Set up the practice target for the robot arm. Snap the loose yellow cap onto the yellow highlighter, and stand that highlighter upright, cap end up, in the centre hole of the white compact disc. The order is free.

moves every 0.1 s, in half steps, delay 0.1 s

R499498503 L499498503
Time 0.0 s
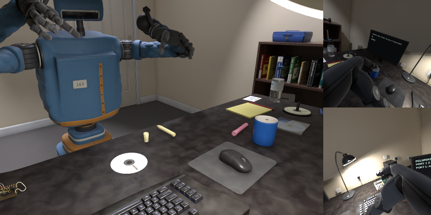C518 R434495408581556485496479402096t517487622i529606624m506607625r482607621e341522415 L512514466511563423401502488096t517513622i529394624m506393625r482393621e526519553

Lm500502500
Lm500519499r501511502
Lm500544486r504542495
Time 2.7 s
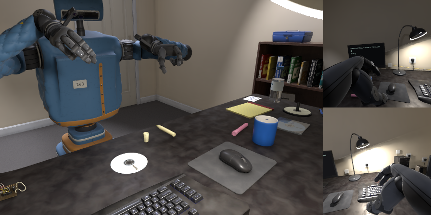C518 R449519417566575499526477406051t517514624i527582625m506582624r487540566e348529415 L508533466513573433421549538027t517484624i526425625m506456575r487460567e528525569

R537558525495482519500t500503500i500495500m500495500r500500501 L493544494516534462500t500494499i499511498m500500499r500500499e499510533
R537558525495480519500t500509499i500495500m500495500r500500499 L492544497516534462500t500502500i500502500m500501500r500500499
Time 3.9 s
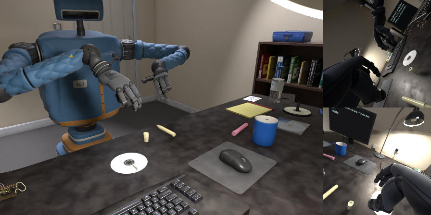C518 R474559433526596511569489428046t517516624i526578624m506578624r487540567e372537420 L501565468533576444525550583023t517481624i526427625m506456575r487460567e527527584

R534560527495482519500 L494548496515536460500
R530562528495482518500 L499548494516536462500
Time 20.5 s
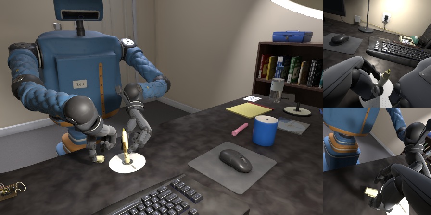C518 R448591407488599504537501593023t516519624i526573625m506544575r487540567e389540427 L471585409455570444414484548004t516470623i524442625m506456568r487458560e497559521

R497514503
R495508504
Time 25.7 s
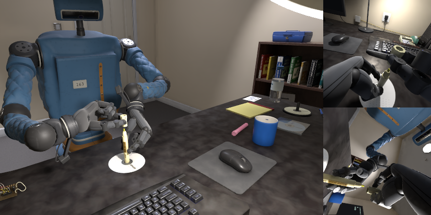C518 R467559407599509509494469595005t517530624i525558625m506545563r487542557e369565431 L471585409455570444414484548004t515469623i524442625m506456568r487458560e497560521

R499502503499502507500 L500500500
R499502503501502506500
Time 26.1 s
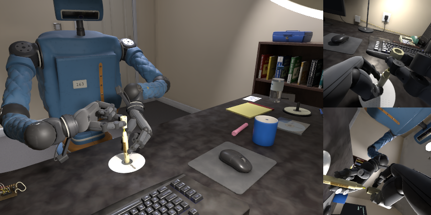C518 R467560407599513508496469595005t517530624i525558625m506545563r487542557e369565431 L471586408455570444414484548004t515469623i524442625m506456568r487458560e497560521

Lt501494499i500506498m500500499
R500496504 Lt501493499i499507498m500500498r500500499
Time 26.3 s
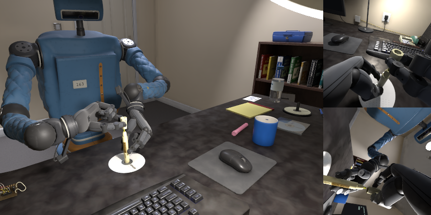C518 R467561407599513508496469595005t517530624i525558625m506545563r487542557e369565431 L471586408455570444414484548004t515469623i524442625m506456568r487458560e497560521

Rt503513496i499490496r500501500 Lt501496499i500504499
R498502505497498499500t503515496i499487496 Li500505498
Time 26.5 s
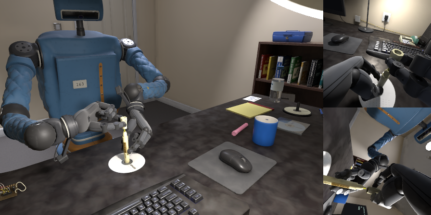C518 R467560407599513508496470595005t517530623i525558624m506545563r486542557e369565431 L471586408455570444414484548004t515469623i524442625m506456566r487458559e497560521

R497506508497498497500i499487495 Lt501495499i500506498
R497508508i499486495 Lt501496499i500504499m500500501r500500501
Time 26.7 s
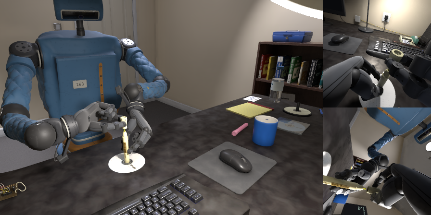C518 R467561407599513509495471595004t517531623i525559625m506545563r486543557e369566431 L471586408455570444414484548004t515469623i524443625m506456566r487458559e497560521

R498510505
R499514503
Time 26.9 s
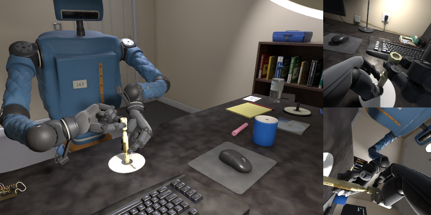C518 R467563408599512509495471596004t516531623i525559625m506545563r486543557e369566431 L471586408455570444414484548004t515469623i524442625m506456567r487458560e497560521

R501518502 Lm500500501
R501516502501500502500
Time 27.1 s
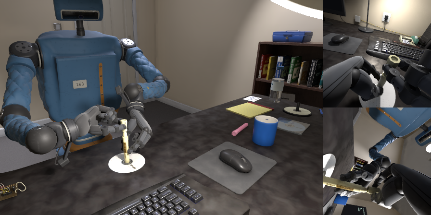C518 R467565408599512509495471596004t516531623i525559625m506545563r486543557e369567432 L471586408455570444414484548004t515469623i524442625m506456567r487458560e497560521

R500516500
R500514500501500502500
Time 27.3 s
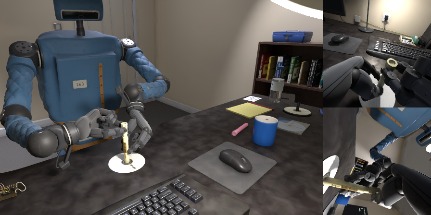C518 R467567407599513509495471595004t516531623i525559625m506545563r486543557e370567432 L471586408455570444414484548004t515469623i524442625m506456568r487458560e497560521

R499512503
R500514504
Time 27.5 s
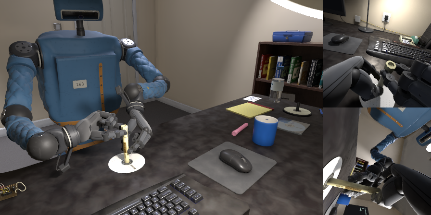C518 R467568407599513509495470595004t516532623i525559625m506545563r486543557e370567432 L471586408455570444414484548004t515469623i524442625m506456568r487458560e497560521

R499516503
hold
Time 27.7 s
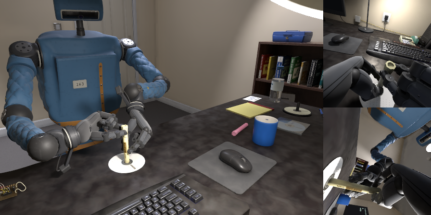C518 R467569407599512509495470595003t514532623i525559625m506545563r486543557e371567432 L471586408455570444414484548004t515469623i524442625m506456568r487458560e497560521

Rt507513496
R500504504
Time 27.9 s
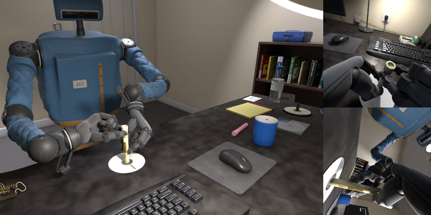C518 R467569407599512509495470595003t513532623i525559625m506545563r486543557e371567432 L471586408455570444414484548004t515469623i524442625m506456568r487458560e497560521

R500498504
Li500505498
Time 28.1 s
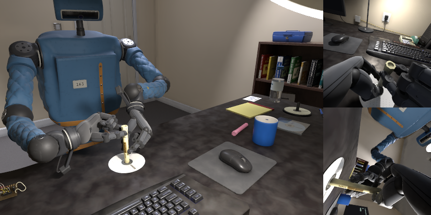C518 R468569407599513509495470595003t514532623i525559625m506545563r486543557e371567432 L471586408455570444414484548004t515469623i524442625m506456568r487458560e497560521

Lt501495499i500506498
Lt501494499i499507498m500500499r500500499
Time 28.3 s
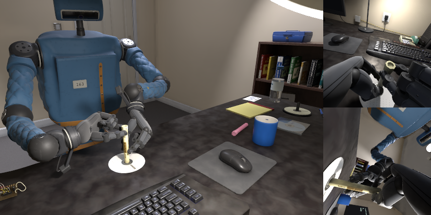C518 R468569407599513509495470595003t515532623i525559625m506545563r486543557e370567432 L472586408455570444414484548004t515469623i524443625m506456567r487458559e497560521

Lt501496499i500504498
Rt508516495i499483493
R499502503502500504500t508519494i498480491 Lr500500501
R499504503501500506500i498479491 Lm500500501
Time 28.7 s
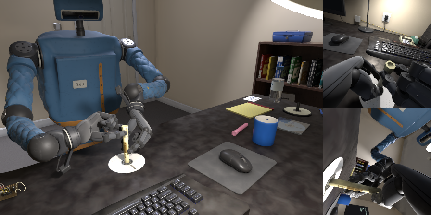C518 R468569407599514509495470595003t515532623i525559625m506545563r486543557e370567432 L471586408455570444414484548004t515469623i524442624m506456567r487458560e497560521

R498508501499500507500
R498510501500500509500t508520493
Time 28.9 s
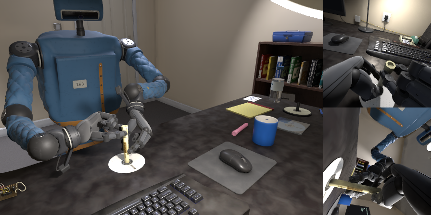C518 R468569407598515509496470595003t515532623i525559625m506545563r486543557e370566432 L471586408455570444414484548004t515469623i524442625m506456568r487458560e497560521

R499512503500500509500
R497516503499500507500
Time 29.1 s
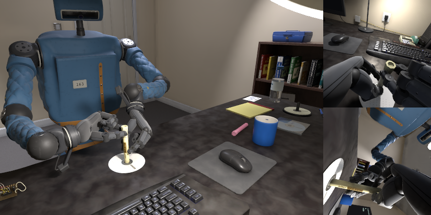C518 R468569407598518509496470595003t514533623i525559625m506545563r486543557e370566432 L471586408455570444414484548004t515469623i524442625m506456568r487458560e496560521

R497518503
R497518503
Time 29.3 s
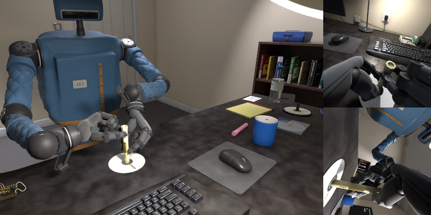C518 R467571407598519509497470595001t516534623i524557625m506545563r486543557e370566432 L471586408455570444414484548004t515469623i524442624m506456568r487458560e496560521

hold
R499502503
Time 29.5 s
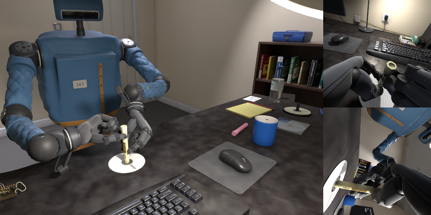C518 R467571407598519509497470595000t516535622i524556624m506545563r486543557e370566432 L471586408455570444414484548004t515470623i524443624m506456568r487458560e497560521

R499498503e499492494
R500494504
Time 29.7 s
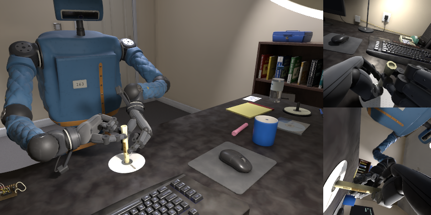C518 R468571407598519509497470595000t516535622i524556624m506545563r486543557e370566431 L471586408455570444414484548004t515469623i524443624m506456568r487458560e497560521

R497494503
hold
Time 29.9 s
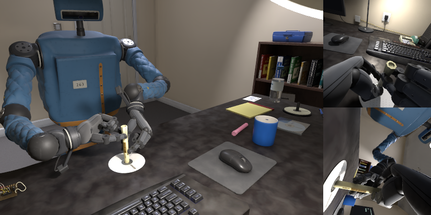C518 R467571407598520509497470595000t517534623i524556625m506545563r486543557e369566431 L471586408455570444414484548004t515470623i524443624m506456568r487458560e497560521

hold
hold
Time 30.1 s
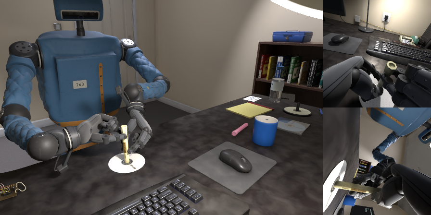C518 R467571407598520509497470595001t517533623i524557625m506545563r486543557e369566431 L471586408455570444414484548004t515469623i524443624m506456568r487458560e497560521

Rt503510497i499490496
Rt500501500i500499500
Rt501500500i500500499
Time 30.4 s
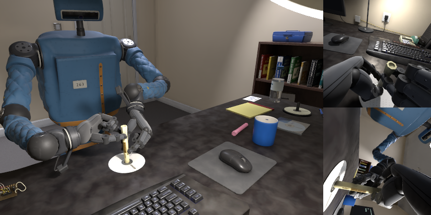C518 R467571407598520509497470595003t516532623i524558625m506545563r486543557e369566431 L471586408455570444414484548004t515469623i524443624m506456568r487458560e497560521

Rt501500500i500500499
Rt501500499i500500499
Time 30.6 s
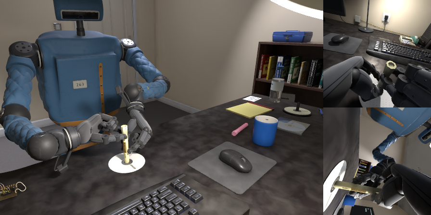C518 R467571407598520509497470595006t516530623i525560625m506545563r486543557e369566431 L471586408455570444414484548004t515469623i524443624m506456568r487458560e497560521

Rt501499500i500501500
Rt501492500i501509500m500499504r500499504
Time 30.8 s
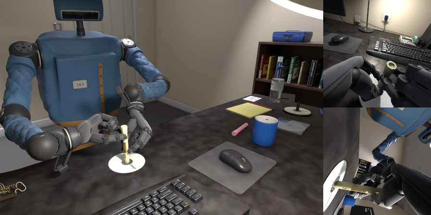C518 R467571407598520509497470595007t516530623i525560625m506545563r486543557e369566431 L471586408455570444414484548004t515469623i524443624m506456568r487458560e497560521

Rt501489500i501513500m500500506r500499505
Rt501492500i501509500m500500506r500499505
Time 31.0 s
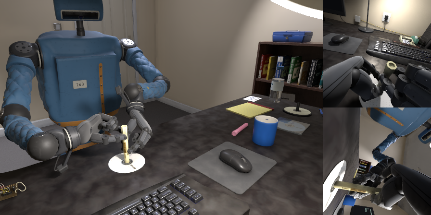C518 R467571407598520509497470595013t517525623i525565625m506544566r487542559e369566431 L471586408455570444414484548004t515469623i524443624m506456568r487458560e497560521

Rt500498500i500503500m500500506r500499505
Rt500502500m500499505r500499504
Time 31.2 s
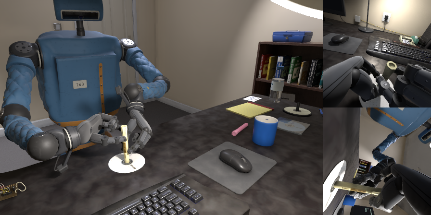C518 R467571407598520509497470595021t517520623i526572625m506544570r487542562e369566431 L471586408455570444414484548004t515469623i524443624m506456568r487458560e497560521

Ri500499500m500499504r500499504
R493494503m500500502
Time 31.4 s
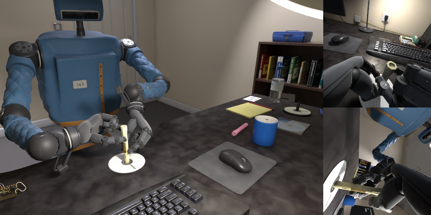C518 R467571407598520509497470595019t517521623i526571625m506544573r487541565e369566431 L471586408455570444414484548004t515469623i524443624m506456568r487458560e497560521

R481490502
R464478498500500504500
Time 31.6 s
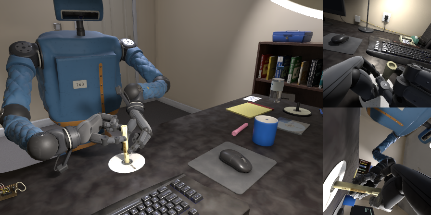C518 R466571407598520509497470595018t517522623i526571625m506544574r487540567e367566431 L471586408455570444414484548004t515469623i524443624m506456568r487458560e497560521

R446462497498500514500
R443448499495500524500
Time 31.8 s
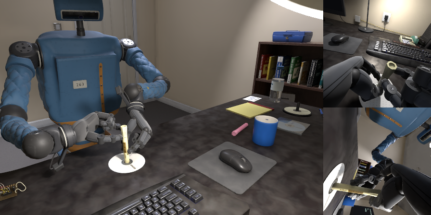C518 R462568406597523509498470595018t517522623i526571625m506544575r487540567e361566429 L471586408455570444414484548004t515469623i524443624m506456568r487458560e497560521

R450438500495498528500
R459434501494498531500
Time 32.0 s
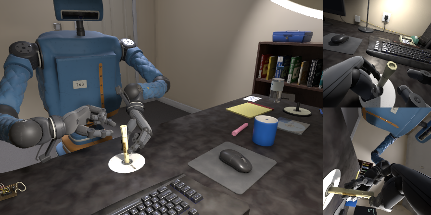C518 R454561406593535509502473596018t517522623i526571625m506544575r487540567e356563426 L471586408455570444414484548004t515469623i524443624m506456568r487458560e497560521

R461434500493498534500
R463442501494498531500
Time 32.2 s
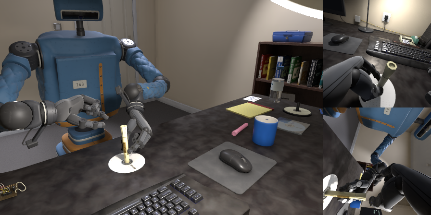C518 R451556406589544508504475597018t517522623i526571625m506544575r487540567e353557423 L471586408455570444414484548004t515469623i524443624m506456568r487458560e497560521

R472454501497498523500e493452479
R484472503498500514500
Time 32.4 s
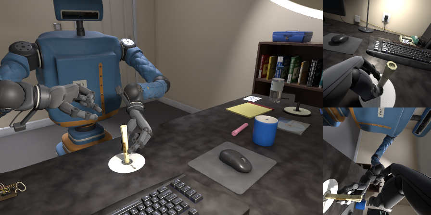C518 R447550406584554507506477597018t517522623i526571625m506544575r487540567e352552420 L471586408455570444414484548004t515469623i524443624m506456568r487458560e497560521

R493486503
hold
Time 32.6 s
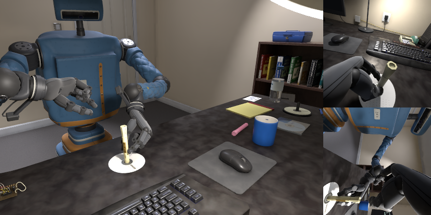C518 R445548406581558507507478597018t517522623i526571625m506544575r487540567e351550420 L471586408455570444414484548004t515469623i524443624m506456568r487458560e497560521

hold
hold
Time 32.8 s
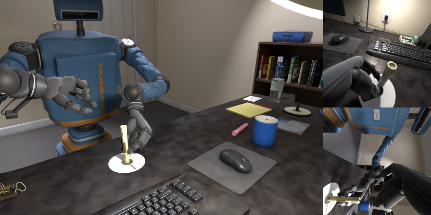C518 R445548406582558507507478597018t517522623i526571625m506544575r487540567e351550420 L471586408455570444414484548004t515469623i524443624m506456568r487458560e497560521

hold
R502496504
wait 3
Lt501498500i500502500
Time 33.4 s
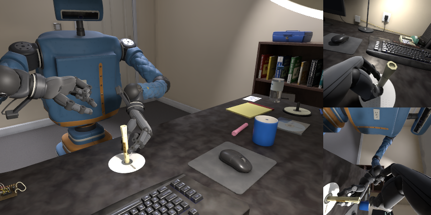C518 R445548406582558507507478597018t517522623i526571625m506544575r487540567e351550420 L471586408455570444414484548004t515469623i524443624m506456568r487458560e497560521

Lt499500500i500501500
Lt500501500i500499500
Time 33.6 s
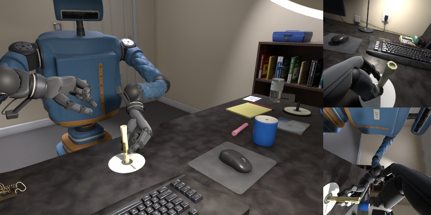C518 R445548406582558507507478597018t517522623i526571625m506544575r487540567e351550420 L471586408455570444414484548005t515470623i524442625m506456568r487458560e497560521

Lt500502500i500498500
Lt500502500i500497500
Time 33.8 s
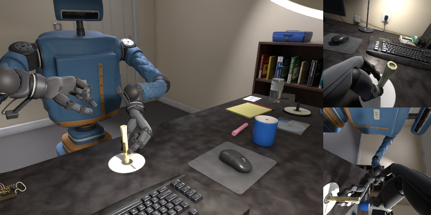C518 R445548406582557507507478597018t517522623i526571625m506544575r487540567e351550420 L471586408455570444414484548006t515471623i525441625m506456568r487458560e497560521

Lt500503500i500497500
Lt501508500i501490500m500500503r500501502
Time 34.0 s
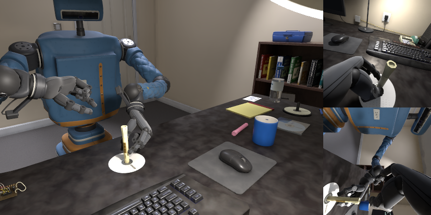C518 R445548406582557507507478597018t517522623i526571625m506544575r487540567e351550420 L471586408455570444414484548010t515473623i525439625m506456568r487458560e497560521

Lt501510500i501487500m500500505r500501504
Lt501507500m500500505r500501505
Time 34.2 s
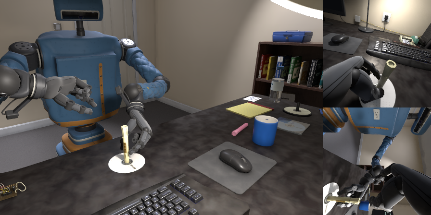C518 R445548406582557507507478597018t517522623i526571625m506544575r487540567e351550420 L471586408455570444414484548021t516480623i526429625m506456572r487459563e497560521

Lt501503500m500500504
Lr500500502
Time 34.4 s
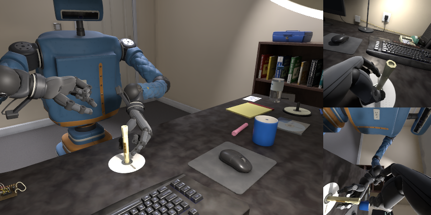C518 R445548406582557507507478597018t517522623i526571625m506544575r487540567e351550420 L471586408455570444414484548024t516481623i526427625m506456574r487460565e497560521

Lr500500501
L503494507r500500501
L511488515
